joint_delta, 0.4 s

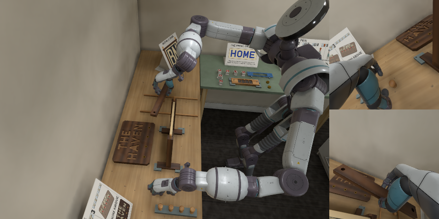R joints 117 24 -89 100 57 -96 95, 767 23 1102, -1 1 -100, 93 -37 -1, 30, tips 21 32 153, 30 83 154, 6 83 154. L joints 60 56 -39 80 62 -50 3, 804 498 810, 1 -1 -100, -99 16 -1, 29, tips 24 -24 133, 25 -92 135, 8 -55 93. Torso joints 474. Base. Camera 859 1012 1994, -7 -69 -72, -100 8 2

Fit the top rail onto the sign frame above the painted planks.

R516420518486511511482485t503526492i500483495m500491497 L500500500500500500500501t500499499i500500499m500500500
